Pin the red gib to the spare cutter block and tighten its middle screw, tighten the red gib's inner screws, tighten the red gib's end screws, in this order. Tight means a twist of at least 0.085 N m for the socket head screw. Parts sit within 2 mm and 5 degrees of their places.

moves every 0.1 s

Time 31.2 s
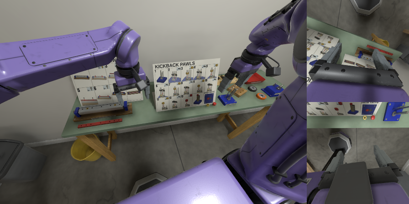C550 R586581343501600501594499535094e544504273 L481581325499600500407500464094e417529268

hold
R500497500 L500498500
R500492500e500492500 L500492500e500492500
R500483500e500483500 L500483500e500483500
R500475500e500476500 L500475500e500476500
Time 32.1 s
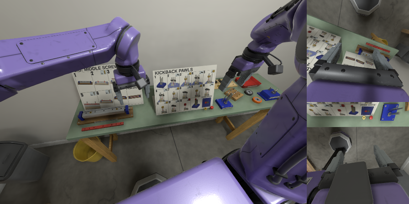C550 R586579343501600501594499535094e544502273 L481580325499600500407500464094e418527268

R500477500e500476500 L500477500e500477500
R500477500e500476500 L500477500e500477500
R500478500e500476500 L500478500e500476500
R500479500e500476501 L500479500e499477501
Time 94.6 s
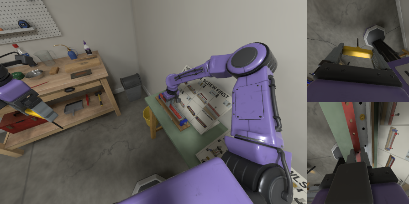C550 R528649372501600500587499549019e568540322 L408571298500600500597500475083e380534222

hold
hold
hold
hold
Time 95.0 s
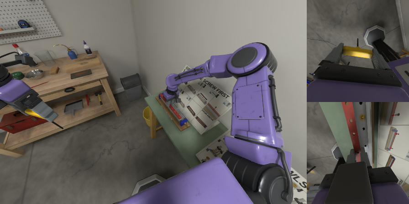C550 R528648372501600500587499549019e569540322 L408572298500600500597500475083e380534222

R503499502
R507500504
R511500506
R513501507
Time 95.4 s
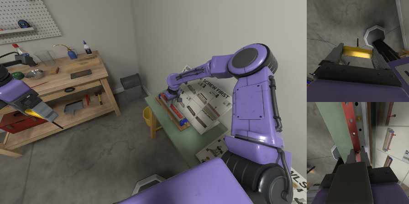C550 R530649373501600500587499549019e570541322 L408572298500600500597500475083e380534222

R511501507
R509502505
R505502503
R502503501
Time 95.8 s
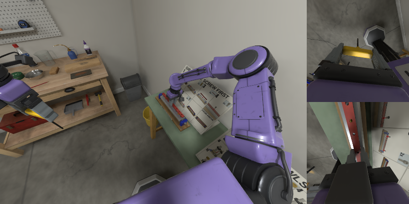C550 R534650375501600500587499549019e571542322 L408571298500600500597500475083e380534222

R500503500
R499503499
R499503499
R500503500
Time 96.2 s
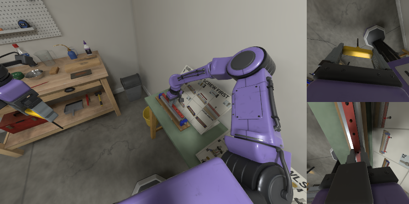C550 R534652375501600500587499549019e571543323 L408572298500600500597500475083e380534222

R500502500
R500502500
R499502499
R499502499
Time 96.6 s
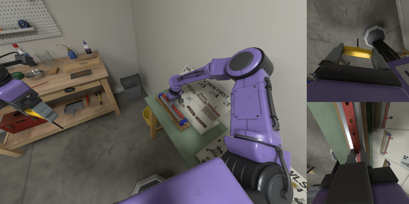C550 R534653376501600500587499549019e570544323 L408572298500600500597500475083e380534222

R499501499
R499501499
R500502499
R500502500
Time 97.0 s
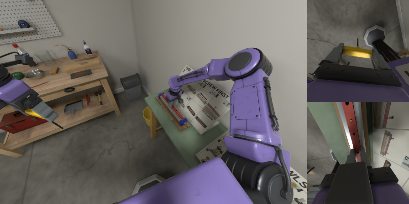C550 R533654375501600500587499549019e570544323 L408571298500600500597500475083e380534222

R500501500
hold
hold
hold
R500502500500500500514
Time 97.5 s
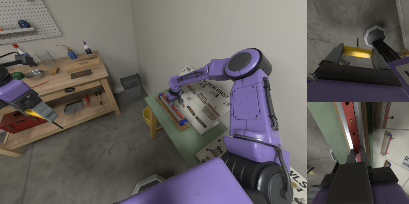C550 R534654376501600500587499549019e570544324 L408572298500600500597500475083e380534222

hold
hold
hold
R501497500
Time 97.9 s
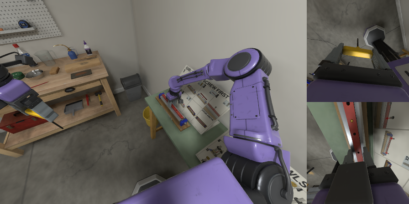C550 R533654376501600501587498549033e570544324 L408572298500600500597500475083e380534222

R501489500
R498477497500496500500e509489492
R494465491500490500500
R488460483500481500500
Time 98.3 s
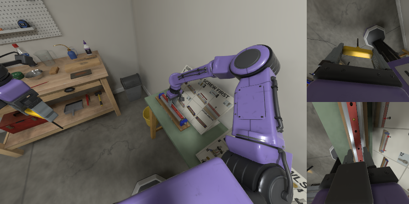C550 R533647374501600501585499553033e572540321 L408571298500600499597500475083e380533222

R484463476499472500500
R481467472499466500500
R478470470499463500500e512488488
R478470471500464500500e511490489
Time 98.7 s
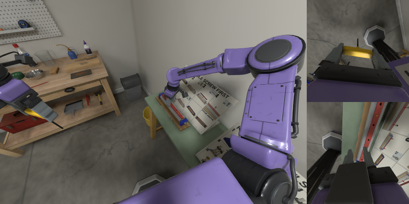C550 R526634365501600501558499582033e577534315 L408571298500600500597500475083e380534222

R479471472499466500500e510492490
R482475476499471500500
R486482482499478500500
R491490489500486500500
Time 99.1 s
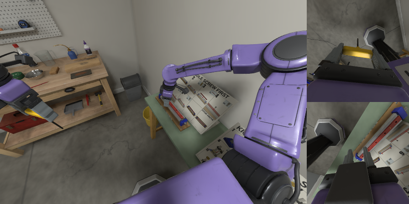C550 R519625356500600501526499597033e579531312 L408571298500600500597500475083e380534222

R496496495
hold
hold
hold
hold
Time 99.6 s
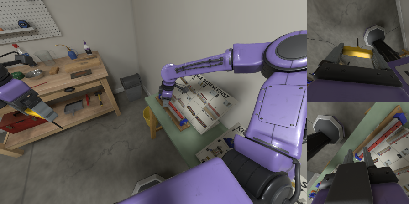C550 R517623354500600501517499599033e580530312 L408571298500600500597500475083e380534222

B498500498
B492500492
B484500484
B475501474
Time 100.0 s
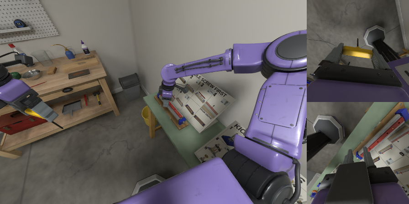C550 R518624354501600501517499598033e580530311 L408572298500600499597499475083e381533221

R503498497 B467501466
L504498497 B459502459
R502499498 B451502452
R501499498 B445503445
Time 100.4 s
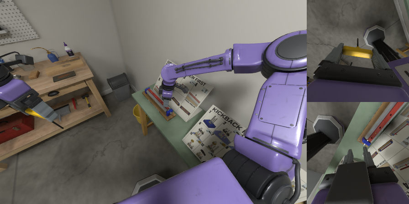C550 R518624354501600501517499598033e582530307 L408571298500600499597500475083e381533221

B440503441
B436504436
R501499498 B432504432
B429505429
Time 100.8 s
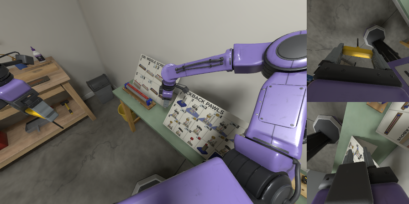C550 R518623354500600501517499598033e580530311 L408571299500600499597500475083e380533222

L500499499 B428505429
B428505428
B429505430
B431505431
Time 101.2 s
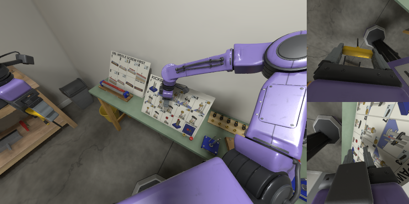C550 R518623354500600501517499598033e580530312 L408571299500600499597500475083e379533222

B434504435
B438504439
B443503443
B449503449
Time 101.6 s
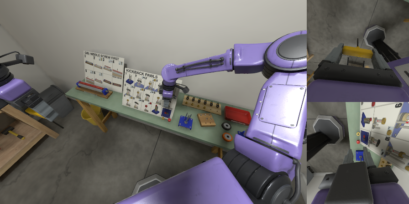C550 R518623354500600501517499598033e580531312 L408571299500600500597500475083e379533223

B455502457
L497501501 B463502464
R497501501 B471501472
B479501480
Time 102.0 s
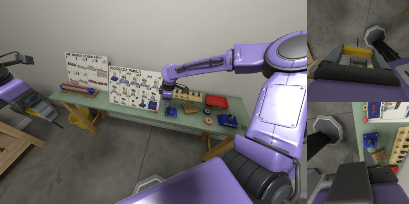C550 R518623355500600501517499598033e581531311 L408571299500600500597500475083e380533223

L498501502 B488501489
R498501502 L498501501
hold
hold
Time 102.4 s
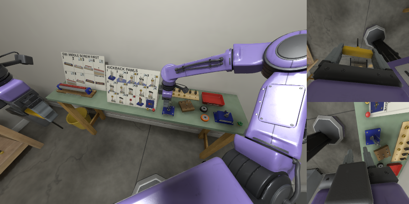C550 R517623354500600501517499598033e580530312 L408571298500600500597500475083e380534222

R500500501
R501499499
hold
hold
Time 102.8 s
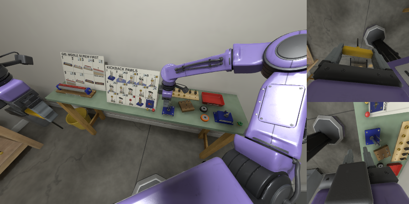C550 R517623354500600501517499598033e579530312 L408571298500600500597500475083e380534222

hold
hold
hold
hold
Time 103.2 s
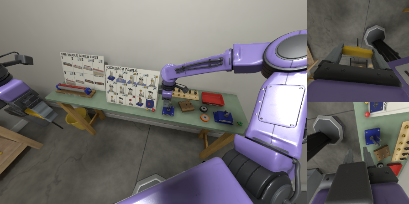C550 R518623354501600501517499598033e580530312 L408571298500600500597500475083e380534222

R506504499500505500489 B500500500
R513509499500512500500
R523516499500523500500
R532521500500531500500
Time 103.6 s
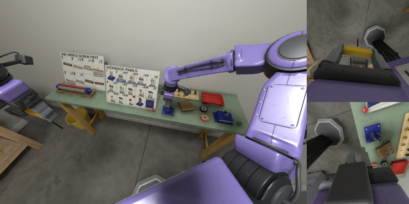C550 R522626354501600501531499595022e581530311 L408571298500600500597500475083e380534222

R539526499500537500500e512500493
R542528499500539500500e512501494
R543529499501540500500e510501495
R542528503501539499500e506501498
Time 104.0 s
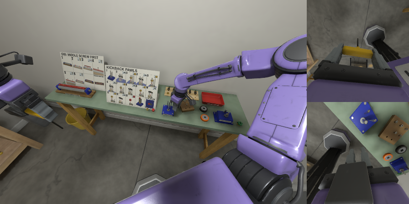C550 R535635354501600500568499573022e585530309 L408571298500600500597500475083e380533222

R539524517500536500500
R535520533500532500500
R527513549500524500500
R520508559500516499500
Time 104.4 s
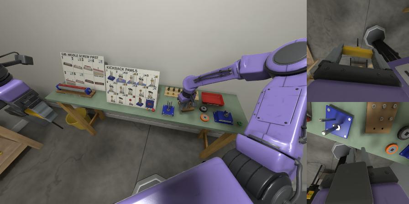C550 R551645365501600500595499533022e585535312 L408571298500600500597500475083e380534222

R515504565500511500500
R513506564501509500500e485534526
R510518552501506500500e484538525
R507531538501504500500e484539522
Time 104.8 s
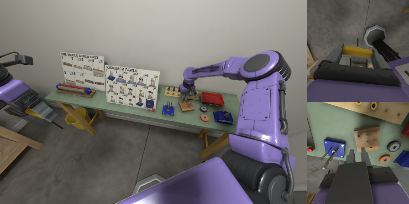C550 R556648387501600499598499520022e580547321 L408571298500600500597500475083e380534222

R503535521e487532516
R500529509e492522510
R498517502
hold
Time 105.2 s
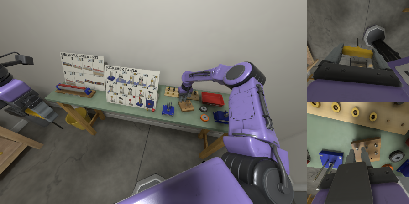C550 R557659392501600500598499518022e576557326 L408572298500600499597500475083e380534222

hold
hold
hold
hold
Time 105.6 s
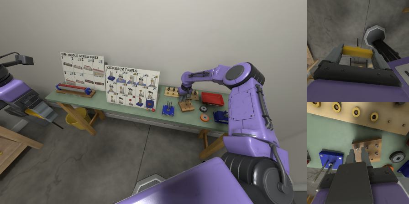C550 R557659393501600500598499519022e576557326 L408572298500600500597500475083e380534222

hold
hold
R500502499
R501505498
R501508498
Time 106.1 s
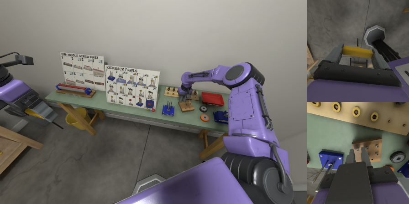C550 R557660393501600500598499519022e576557326 L408572298500600500597500475083e380534222

R501509499
R500509500
R500507500
hold
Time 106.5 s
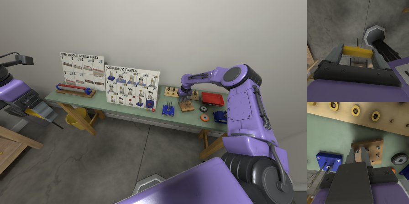C550 R557663392501600500598499519022e575559327 L408572298500600500597500475083e380534222

R500502499
hold
hold
hold
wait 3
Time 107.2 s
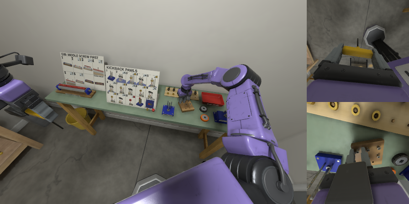C550 R557664392501600500598499519022e575559327 L408572298500600500597500475083e380534222

R500499500500500500478
hold
hold
hold
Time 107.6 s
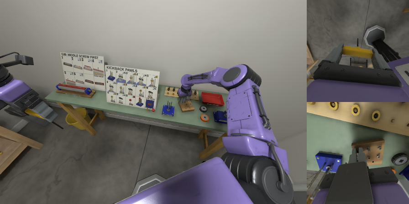C550 R557664392501600500598499519008e575559327 L408572298500600500597500475083e380534222

R500496500
R500487501
R500473497
R498459491500498500500
